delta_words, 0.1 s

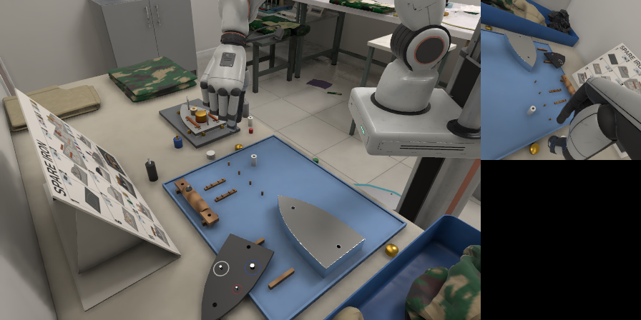R -22 439 735, 0 100 1, -25 1 -97, 14, tips 21 42 176, 22 92 178, 9 62 105, -14 58 93, -30 56 85. Base. Camera 551, -1 61 79, 100 2 0

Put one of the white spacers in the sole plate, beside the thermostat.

R right 30 down 10 near 40 tipnear 1 close 1t500500500i500499500m500500500r500500499l500500500
